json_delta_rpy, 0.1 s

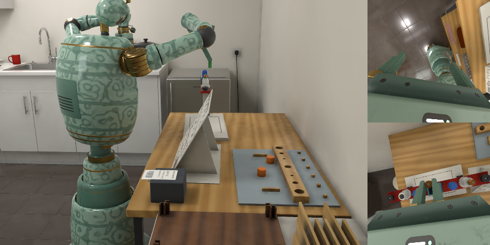R 556 -204 367, 30 -36 -89, -75 -67 2, 16. L 394 295 369, 0 0 -100, 0 -100 0, 110. Base. Camera -924 -1493 609, 68 68 -28, 70 -71 -2

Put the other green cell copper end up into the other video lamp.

{"right": {"position": {"x": 6.3, "y": 20.6, "z": 2.0}, "rotation": {"roll": -0.1, "pitch": -0.2, "yaw": 0.1}, "grip": 0.00}}
